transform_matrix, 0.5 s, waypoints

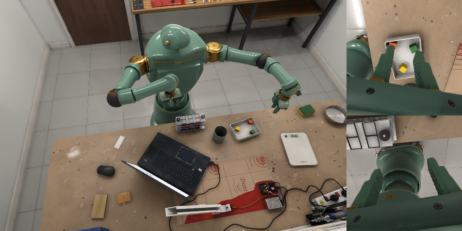R 383 -109 991, 1 1 -100, 4 -100 -1, 69. L 553 483 980, 0 0 -100, 95 -30 0, 31. Base. Camera 1082 -277 2036, -51 13 -85, 25 97 0
right matrix: 0.999 0.044 0.007 0.383 0.044 -0.999 0.009 -0.109 0.007 -0.009 -1.000 0.991; gripper: 0.069
left matrix: 0.298 0.955 -0.002 0.553 0.955 -0.298 -0.001 0.483 -0.002 -0.001 -1.000 0.980; gripper: 0.031
base: 0.000 0.000 0.000

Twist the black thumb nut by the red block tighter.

right matrix: 0.998 0.055 0.005 0.360 0.055 -0.999 0.001 -0.132 0.005 -0.001 -1.000 1.029
left matrix: 0.297 0.955 0.001 0.553 0.955 -0.297 0.002 0.483 0.002 0.001 -1.000 0.981
base: 0.000 0.000 -0.001
